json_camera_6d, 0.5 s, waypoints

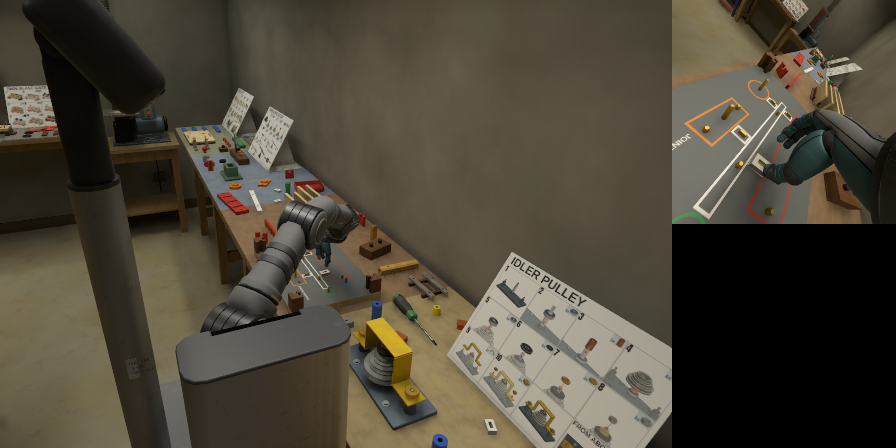R -39 110 1395, -6 90 44, -42 -42 81, 35, tips 13 16 104, 18 63 106, 4 63 105. Base. Camera 765, 2 -91 -42
{"arm": {"position": [-0.039, 0.110, 1.395], "rotation": [-0.908, 0.137, -0.396, -0.416, -0.419, 0.807], "gripper": 0.035, "thumb": [0.013, 0.016, 0.104], "index": [0.018, 0.063, 0.106], "middle": [0.004, 0.063, 0.105]}, "base": [0.000, 0.000, 0.000]}

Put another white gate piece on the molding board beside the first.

{"arm": {"position": [0.001, 0.069, 1.313], "rotation": [-0.992, 0.009, -0.128, -0.119, -0.439, 0.891], "gripper": 0.035, "thumb": [0.013, 0.015, 0.104], "index": [0.018, 0.063, 0.106], "middle": [0.004, 0.063, 0.105]}, "base": [0.000, 0.000, 0.000]}
